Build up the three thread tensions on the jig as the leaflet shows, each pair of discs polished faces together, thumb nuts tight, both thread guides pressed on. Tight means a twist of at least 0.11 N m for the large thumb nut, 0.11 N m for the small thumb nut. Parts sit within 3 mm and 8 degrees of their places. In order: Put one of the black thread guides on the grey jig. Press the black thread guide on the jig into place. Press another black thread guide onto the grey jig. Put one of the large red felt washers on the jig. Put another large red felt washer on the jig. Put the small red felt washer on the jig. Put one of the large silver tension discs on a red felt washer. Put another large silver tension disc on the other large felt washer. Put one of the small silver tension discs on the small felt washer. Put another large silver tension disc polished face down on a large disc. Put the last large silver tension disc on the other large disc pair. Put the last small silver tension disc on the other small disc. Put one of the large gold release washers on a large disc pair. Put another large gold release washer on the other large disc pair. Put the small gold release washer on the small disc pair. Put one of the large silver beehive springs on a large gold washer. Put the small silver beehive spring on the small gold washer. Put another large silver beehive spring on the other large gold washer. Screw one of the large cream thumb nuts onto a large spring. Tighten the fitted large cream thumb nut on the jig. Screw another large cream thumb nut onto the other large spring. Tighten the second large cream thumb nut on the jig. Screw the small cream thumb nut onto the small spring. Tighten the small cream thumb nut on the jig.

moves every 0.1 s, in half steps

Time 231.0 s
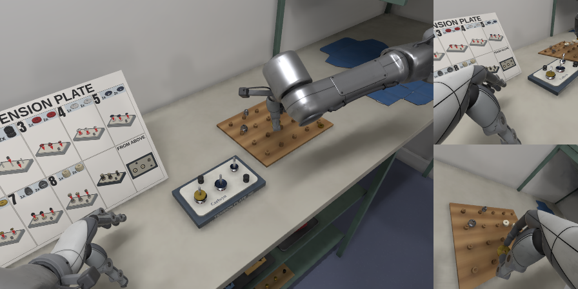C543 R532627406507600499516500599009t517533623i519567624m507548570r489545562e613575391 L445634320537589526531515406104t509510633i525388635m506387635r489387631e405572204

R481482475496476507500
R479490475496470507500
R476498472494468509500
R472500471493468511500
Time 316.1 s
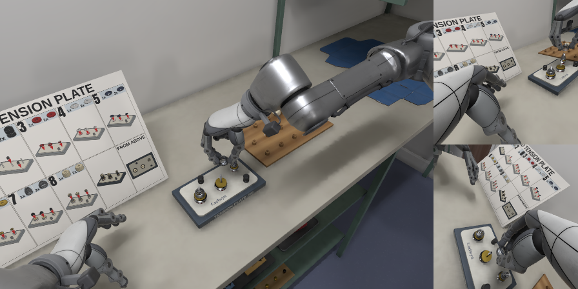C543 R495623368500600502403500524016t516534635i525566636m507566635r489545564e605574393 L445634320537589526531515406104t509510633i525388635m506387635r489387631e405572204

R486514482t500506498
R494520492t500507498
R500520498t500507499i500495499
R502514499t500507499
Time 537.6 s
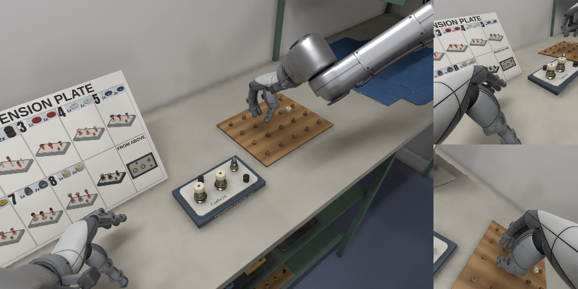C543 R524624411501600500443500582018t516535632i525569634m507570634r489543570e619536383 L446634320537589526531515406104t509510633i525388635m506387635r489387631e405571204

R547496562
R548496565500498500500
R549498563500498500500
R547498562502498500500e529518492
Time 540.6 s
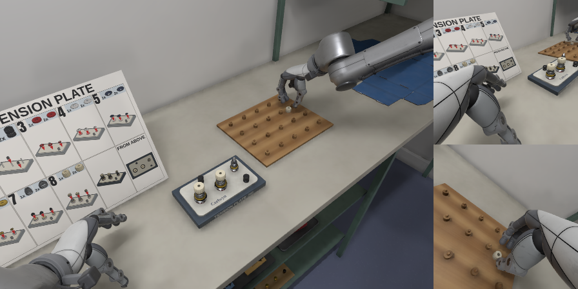C543 R551640449501600500439500579026t515529634i526572635m507572635r489543572e629547382 L446634320537589526531515406104t509510633i525388635m506387635r489387631e405571204

hold
hold
R500502498
R499508498
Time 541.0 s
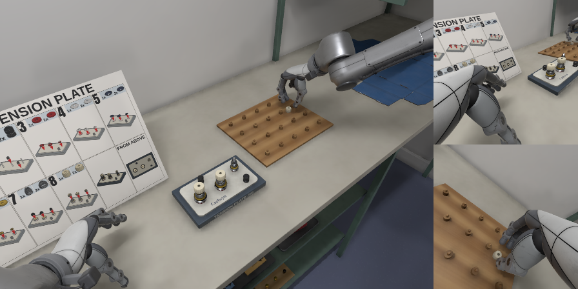C543 R551640449501600500439500579026t515529634i526572635m507572635r489543572e629547382 L446634320537589526531515406104t509510633i525388635m506387635r489387631e405571204

R499514498
R498516500
R500516500
R500516498
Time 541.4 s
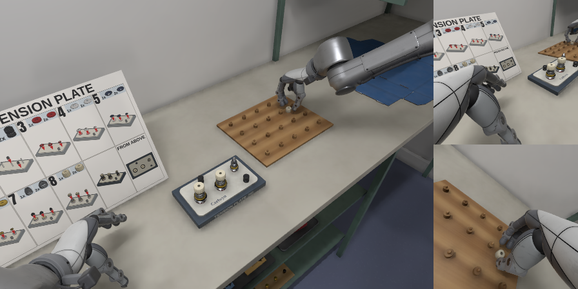C543 R551644449501600500439500579026t515529634i526572635m507572635r489543572e628549383 L446634320537589526531515406104t509510633i525388635m506387635r489387631e405571204

R500512498
R502508499
hold
R500500498
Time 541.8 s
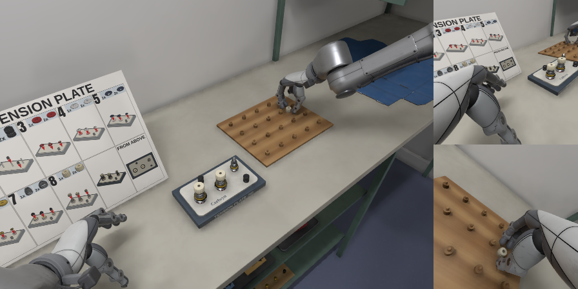C543 R551646449501600500439500579026t515529634i526572635m507572635r489543572e628550383 L446634320537589526531515406104t509510633i525388635m506387635r489387631e405571204

R499498498
hold
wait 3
R503498497t500503500i500499500m500499500
Rt501506500i500496500m500495500
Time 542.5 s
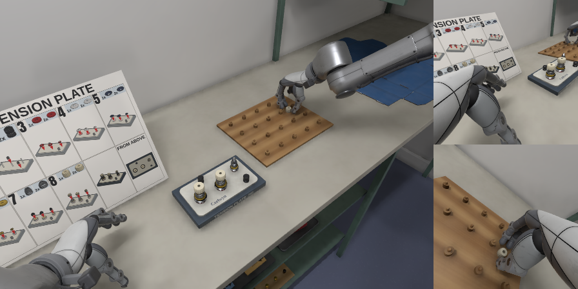C543 R551646449501600500439500579026t515529634i526572635m507572635r489543572e628550383 L446634320537589526531515406104t509510633i525388635m506387635r489387631e405571204

hold
Rt501505500i500495500m500495500
Rt501504500i500495500m500495500
Rt501504500i500495500m500495500
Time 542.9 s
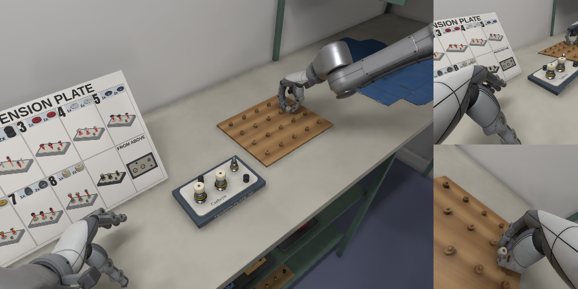C543 R551646449501600500439500579013t516536634i526566635m507566635r489543572e628550383 L446634320537589526531515406104t509510633i525388635m506387635r489387631e405571204

Rt501504500i499495500m500495500
Rt500501500i499499500m500499500
Rt500505498i499498499m500498499r500500499
Rt501508497i499497498m500498498r500500497
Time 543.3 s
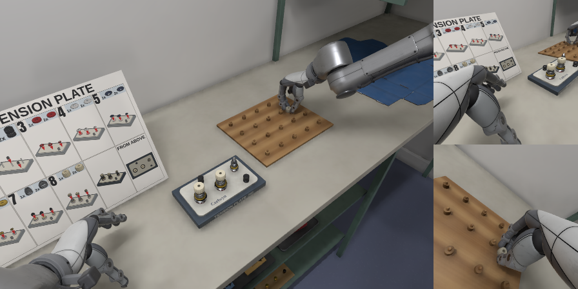C543 R551646449501600500439500579011t516537635i526564636m507564636r489543571e628550383 L446634320537589526531515406104t509510633i525388635m506387635r489387631e405571204

Rt501508497m500497498
Rt501508498i500496499m500496498r500500497
Rt500507498r500500497
Rt500507498r500500497
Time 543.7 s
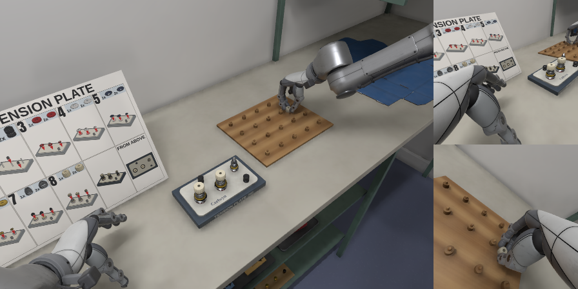C543 R551646449501600500439500579010t517538634i526564635m507564635r489543568e628550383 L446634320537589526531515406104t509510633i525388635m506387635r489387631e405571204

hold
Rt500507498i499496499r500501497
hold
hold
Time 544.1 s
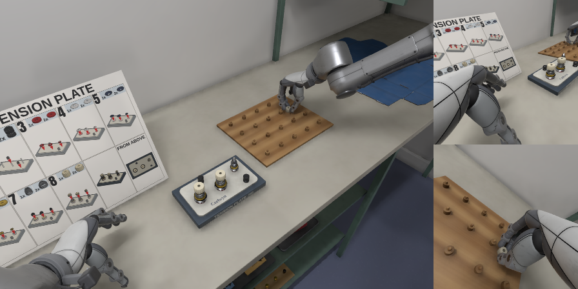C543 R551646449501600500439500579010t516538634i526564636m507564635r489544564e628550383 L446634320537589526531515406104t509510633i525388635m506387635r489387631e405571204

R500494498t500507498r500501498
R500490498
R500484498
R501480496
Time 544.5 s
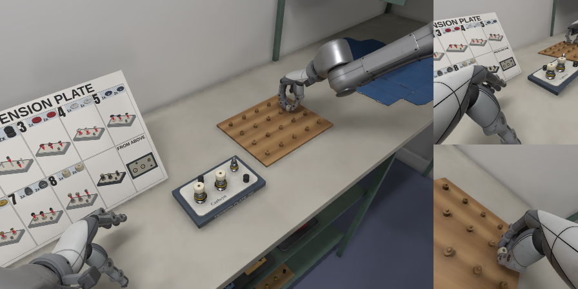C543 R551644449500600501439500579010t516538634i526564636m507564635r489545562e628549383 L446634320537589526531515406104t509510633i525388635m506387635r489387631e405571204

R499478496
R499480494
R499486496
hold
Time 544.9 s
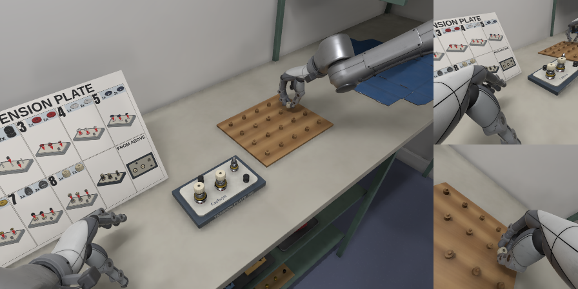C543 R551641449500600501439500579010t516538634i526564636m507564635r489545562e629548382 L446634320537589526531515406104t509510633i525388635m506387635r489387631e405571204

hold
R496492493500492500500
R491486486502484500500
R485476478502476500500t500507499r500501500
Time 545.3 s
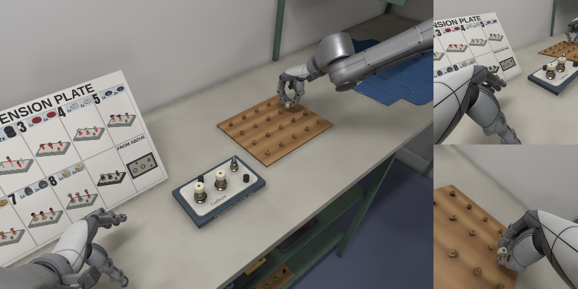C543 R549640447500600501434499575010t516538634i526564636m507564635r489545562e629547382 L446634320537589526531515406104t509510633i525388635m506387635r489387631e405571204

R480468473500470500500t500507499m500496499
R473468467500466500500t500507498e492480500
R471472464500466500500t500508498
R475480465500468500500t500508498
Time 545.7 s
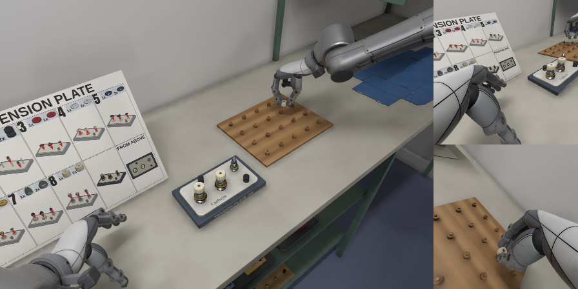C543 R544634441500600502418499557010t516538635i526563636m507564635r489546562e629543381 L446634320537589526531515406104t509510633i525388635m506387635r489387631e405571204

R481484469498468500500t500507498
R486488474499466498500t500507498
R487488478500466498500t500507498
R485490478500466500500t500507498
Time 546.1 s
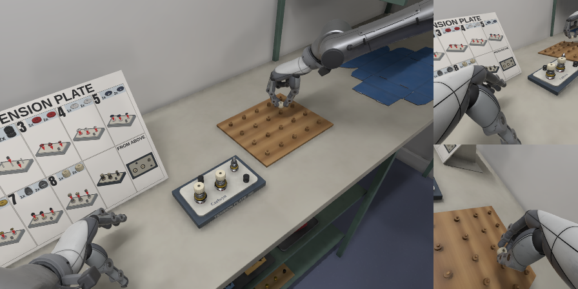C543 R541632437500600502408500539010t516538635i526563636m507564635r489546562e627540381 L446634320537589526531515406104t509510633i525388635m506387635r489387631e405571204

R483490475500466500500t500507498
R484488474498466500500t500507498
R486490472498466500500t500507498
R484490472500466500500t500507498
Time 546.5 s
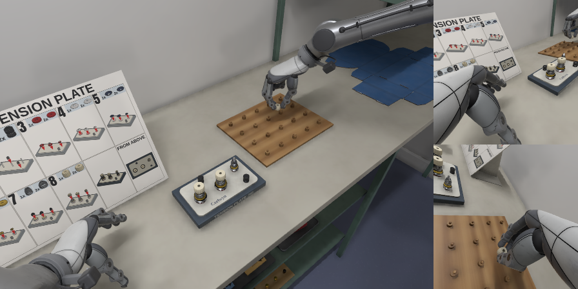C543 R538631432500600501401500515010t516538635i526563636m507564635r489546562e626542382 L446634320537589526531515406104t509510633i525388635m506387635r489387631e405571204

R484490472500466500500t500507498
R484488472500466500500t500507498
R484486474500466500500t500507498
R484488472498466500500t500507498
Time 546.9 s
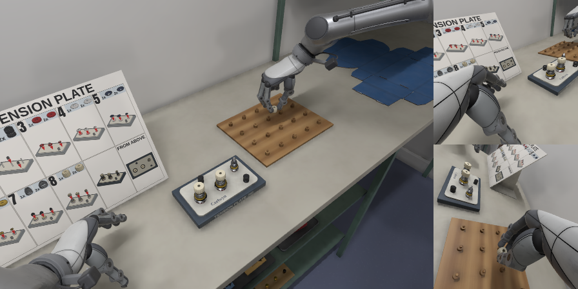C543 R534628426499600502401499488010t516538635i526563636m507564635r489546562e624544384 L446634320537589526531515406104t509510633i525388635m506387635r489387631e405571204

R484490472498466500500t500507498e471504512
R482492473500466500500t500507498
R480490473500466500500t500507498
R484490474499466498500t500507498
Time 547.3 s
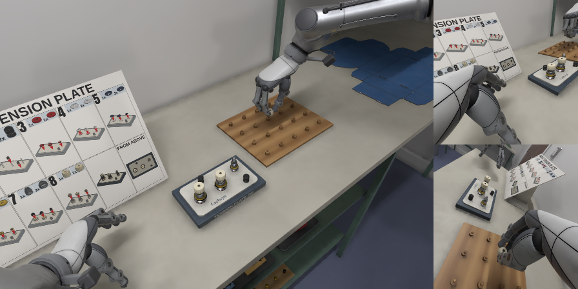C543 R530627420499600501407499464009t516538635i526563635m507564635r489546562e620545386 L445634320537589526531515406104t509510633i525388635m506387635r489387631e405572204

R486492474499466498500t500507498
R485492476500466500500t500507498
R484492474500466500500t500507498
R484490474500466500500t500507498
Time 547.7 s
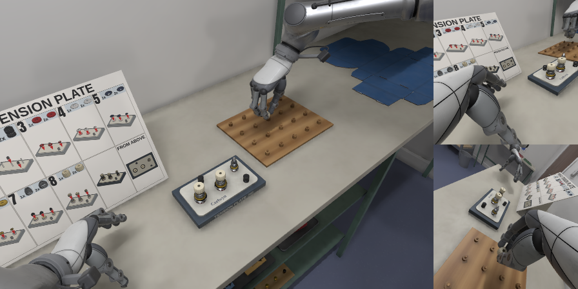C543 R527626416499600501417500444009t516538635i526563635m507564635r489546562e615547388 L446634320537589526531515406104t509510633i525388635m506387635r489387631e405572204

R484490474500466500500t500507498
R484492474500466500500t500507498e460502511
R484494472498466500500t500507498
R484492474499466498500t500507498
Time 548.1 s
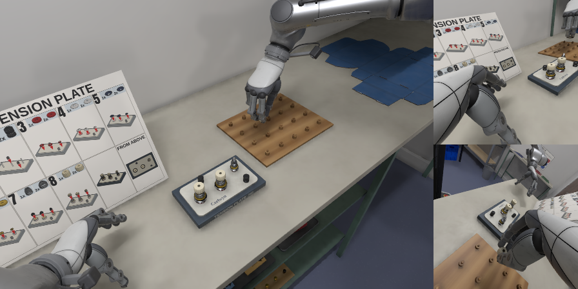C543 R523624411498600501433499426009t516538635i526563635m507564635r489546562e609547390 L446634320537589526531515406104t509510633i525388635m506387635r489387631e405572204

R484494474500466498500t500507498
R484496474500466500500t500507498
R484500472498466500500t500507498
R484500472498466500500t500507498
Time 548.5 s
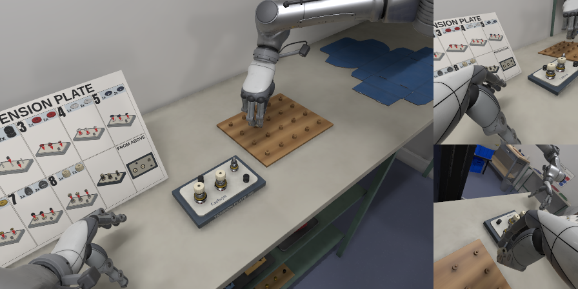C543 R520624405499600500456499410009t516538635i526563635m507564635r489546562e602549391 L446634320537589526531515406104t509510633i525388635m506387635r489387631e405572204

R482498471500466500500t500507498e455502508
R482496471500466498500t500507498
R482494471500466498500t500507498
R484498472500466500500t500507498
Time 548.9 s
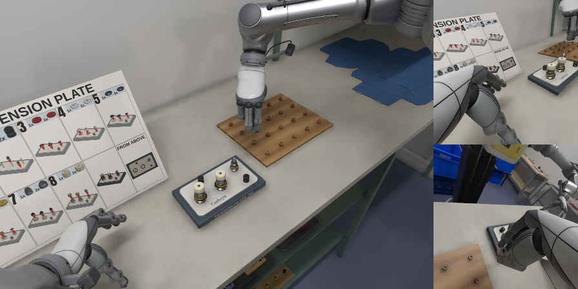C543 R516624399499600500479500402009t516538635i526563635m507564635r489546562e594549393 L445634320537589526531515406104t509510633i525388635m506387635r489387631e405571204

R484498474500466500500t500507498
R484498474500468500500t500507498
R482498473498466500500t500507498e451504501
R482500473499466498500t500507498
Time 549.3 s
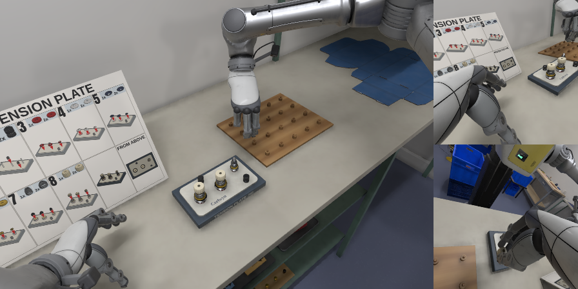C543 R513624395499600499500499400009t516538635i526563635m507564635r489546562e586550393 L446634320537589526531515406104t509510633i525388635m506387635r489387631e405571204

R482502473500466498500t500507498
R482498473500466500500t500507498
R484496474500466500500t500507498
R483496475500466500500t500507498
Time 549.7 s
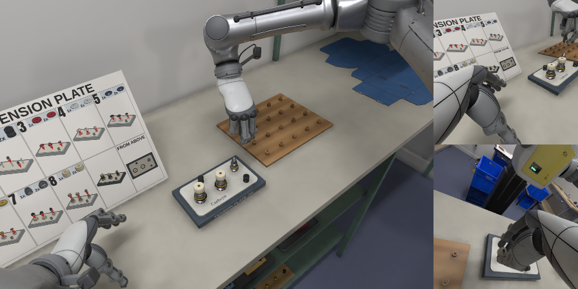C543 R508624389500600499528499404009t516538635i526563635m507564635r489546562e578551393 L445634320537589526531515406104t509510633i525388635m506387635r489387631e405571204

R481498475500466500500t500507498e452502495
R483500477500466500500t500507498
R486500480500468498500t500507498e453494491
R490500483500468498500t500507498
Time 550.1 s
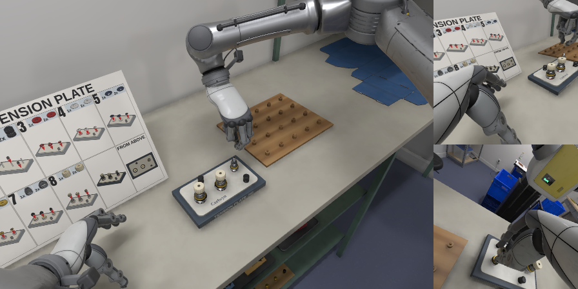C543 R505624385501600499548499412009t516538635i526563635m507564635r489546562e570551392 L445634320537589526531515406104t509510633i525388635m506387635r489387631e405571204

R492498484500468500500t500507498
R490500481500474500500t500508498
R491504477500484500500t500508498
R494510482500492500500t500507498
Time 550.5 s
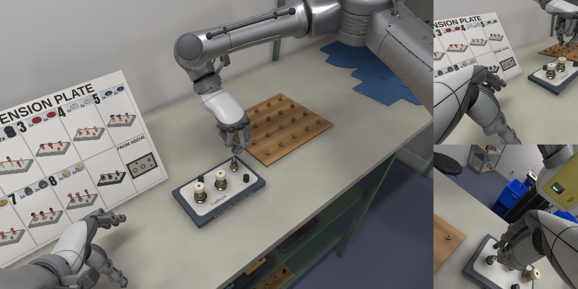C543 R502625381501600499563498423009t516538635i526563636m507564635r489546562e564551391 L445634320538589526531515406104t509510633i525388635m506387635r489387631e405571204

R498516491t500507498e486506497
R500516498t500507498
R502512500t500507498
R504510499t500507498
